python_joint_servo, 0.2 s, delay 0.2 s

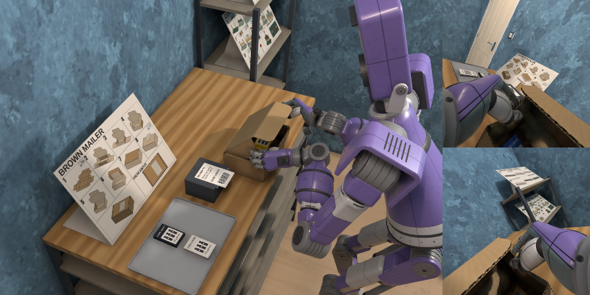R joints 4 14 -7 139 -35 -49 109, 457 -216 947, 86 32 -39, 41 -90 16, 0, tips 14 36 124, 21 54 125, 3 49 125, -12 47 120. L joints 46 16 -70 121 -54 -100 139, 458 7 939, 86 -33 -40, -42 -90 -16, 1, tips 13 -37 124, 21 -56 126, 3 -50 126, -12 -46 120. Torso joints 431. Base. Camera 66 1130 2067, 30 -66 -68, -91 -41 0
right.servo_j([0.071, 0.237, -0.131, 2.417, -0.605, -0.859, 1.907])
right.gripper.move(0.000)
right.move_thumb(0.014, 0.036, 0.124)
right.move_index(0.021, 0.054, 0.125)
right.move_middle(0.003, 0.049, 0.125)
right.move_ring(-0.012, 0.047, 0.120)
left.servo_j([0.800, 0.281, -1.227, 2.115, -0.942, -1.739, 2.420])
left.gripper.move(0.001)
left.move_thumb(0.013, -0.037, 0.124)
left.move_index(0.021, -0.056, 0.126)
left.move_middle(0.003, -0.050, 0.126)
left.move_ring(-0.012, -0.046, 0.120)
torso.move(0.431)
base.move(0.000, 0.000, 0.000)

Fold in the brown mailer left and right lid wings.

right.servo_j([0.076, 0.244, -0.136, 2.412, -0.590, -0.863, 1.900])
right.move_thumb(0.012, 0.046, 0.121)
right.move_index(0.020, 0.042, 0.120)
right.move_middle(0.005, 0.045, 0.123)
right.move_ring(-0.012, 0.048, 0.120)
left.servo_j([0.762, 0.292, -1.188, 2.135, -0.946, -1.694, 2.393])
left.gripper.move(0.000)
left.move_thumb(0.012, -0.047, 0.120)
left.move_index(0.020, -0.045, 0.122)
left.move_middle(0.004, -0.045, 0.123)
left.move_ring(-0.012, -0.045, 0.121)
